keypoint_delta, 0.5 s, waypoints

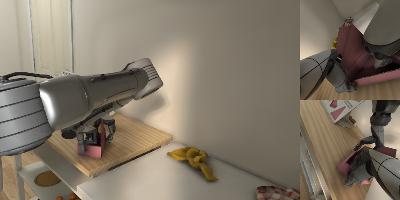R -248 503 925, 9 99 -6, 26 3 96, 0, tips 18 41 121, 20 59 121, 7 48 67, -11 47 60. L -192 492 1039, 0 100 0, -97 0 25, 38, tips 12 -13 134, 24 -79 135, 7 -56 138, -11 -61 131. Base. Camera 527, 2 27 96, 100 -6 0

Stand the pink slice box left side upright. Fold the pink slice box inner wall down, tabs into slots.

R499497498500500499502499508t499495500i499505501m500500501r500500500 L500501500514500495485500503t495487499i500500500m499509495r500500500 B500500500
